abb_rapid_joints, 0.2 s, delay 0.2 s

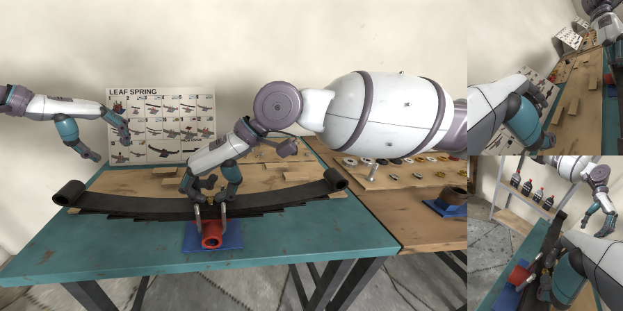R joints 131 45 -85 122 106 -55 -14, 575 26 99, 1 7 -100, 2 100 7, 6, tips 24 39 133, 27 77 136, 9 54 91. L joints -24 105 70 110 116 -45 -20, 718 298 169, 17 -20 -97, -63 73 -26, 57, tips 21 -19 153, 30 -97 155, 6 -96 155. Torso joints 279. Base. Head -4 31. Camera 268 -6 401, 85 -6 -52, -7 -100 0
T_ROB_R: MoveAbsJ [131.1,45.3,-85.5,122.0,106.2,-54.8,-14.2], vmax, fine, tool0;
T_ROB_R: g_MoveTo 6.1;
T_ROB_R: Set_thumb [24.4,39.2,133.2];
T_ROB_R: Set_index [26.5,77.4,135.9];
T_ROB_R: Set_middle [8.5,54.1,91.1];
T_ROB_L: MoveAbsJ [-24.4,105.5,70.4,110.4,116.0,-45.5,-20.1], vmax, fine, tool0;
T_ROB_L: g_MoveTo 57.0;
T_ROB_L: Set_thumb [21.3,-19.0,152.9];
T_ROB_L: Set_index [29.9,-96.7,154.8];
T_ROB_L: Set_middle [5.8,-96.1,154.7];
Set_torso [279.0];
Set_base [0.0,0.0,0.0];
Set_head [-4.0,31.0];

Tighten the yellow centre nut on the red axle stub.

T_ROB_R: MoveAbsJ [127.7,41.9,-82.0,116.0,117.0,-62.8,-34.6], vmax, fine, tool0;
T_ROB_R: g_MoveTo 5.8;
T_ROB_R: Set_thumb [24.5,39.5,133.3];
T_ROB_R: Set_index [26.5,76.4,134.9];
T_ROB_R: Set_middle [8.6,54.3,92.3];
T_ROB_L: MoveAbsJ [-24.4,105.4,70.4,110.5,116.0,-45.4,-20.1], vmax, fine, tool0;
T_ROB_L: g_MoveTo 56.7;
T_ROB_L: Set_thumb [21.3,-19.3,152.8];
T_ROB_L: Set_index [29.8,-96.6,154.8];
T_ROB_L: Set_middle [5.8,-96.0,154.7];
Set_base [-0.1,0.0,0.0];
